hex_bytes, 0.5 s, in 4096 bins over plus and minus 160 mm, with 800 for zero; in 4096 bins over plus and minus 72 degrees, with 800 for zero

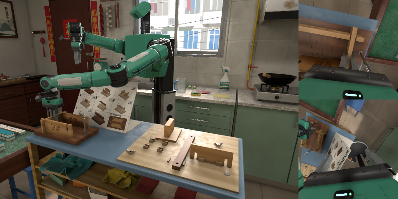R -466 104 1289, 0 100 0, -21 0 98, 110. L -526 399 1013, 0 100 0, -91 0 40, 9. Base. Camera 476, 0 27 96, 100 0 0

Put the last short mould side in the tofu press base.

8037FF80180080080000080480E785800800800C4A800800800
